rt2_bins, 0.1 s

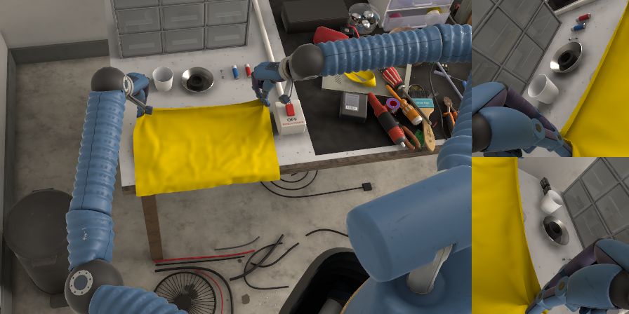R 597 -452 69, 0 1 -100, 100 0 0, 0, tips 16 27 144, 16 40 141, 6 38 69, -10 36 57. L 849 -219 69, -1 0 -100, -26 97 0, 0, tips 16 -30 144, 15 -43 143, 6 -38 71, -9 -36 58. Camera 142 472 1370, 27 -47 -84, -82 -57 5

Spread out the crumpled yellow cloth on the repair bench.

0 134 122 122 128 128 128 255 128 128 128 128 128 128 128 128 128 128 128 128 134 122 122 128 128 128 255 128 128 128 128 128 128 128 128 128 128 128 128
